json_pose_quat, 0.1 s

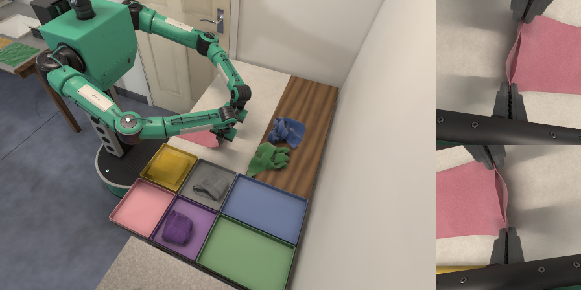R 708 -55 66, -18 12 -98, 98 1 -18, 2. L 706 52 63, -17 -13 -98, -99 0 17, 2. Base. Camera 1018 -750 1013, -26 56 -79, 90 43 0
{"right": {"position": [0.708, -0.055, 0.066], "rotation": [0.106, -0.705, -0.701, 0.019], "gripper": 0.002}, "left": {"position": [0.706, 0.052, 0.063], "rotation": [0.105, 0.708, -0.698, -0.016], "gripper": 0.002}, "base": [0.000, 0.000, 0.000]}

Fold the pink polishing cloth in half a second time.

{"right": {"position": [0.709, -0.055, 0.066], "rotation": [0.106, -0.705, -0.701, 0.020], "gripper": 0.000}, "left": {"position": [0.707, 0.052, 0.063], "gripper": 0.000}}
